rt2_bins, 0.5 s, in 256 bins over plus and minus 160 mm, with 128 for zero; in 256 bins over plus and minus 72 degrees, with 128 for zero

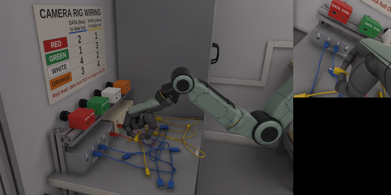R 624 396 83, 2 18 -98, 98 17 5, 0, tips 22 42 129, 24 67 131, 8 54 76, -14 52 67. Camera 197 963 512, 53 -77 -36, -83 -56 0

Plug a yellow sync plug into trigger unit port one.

0 141 95 129 128 128 94 254 128 128 128 128 128 128 128 128 128 128 128 128
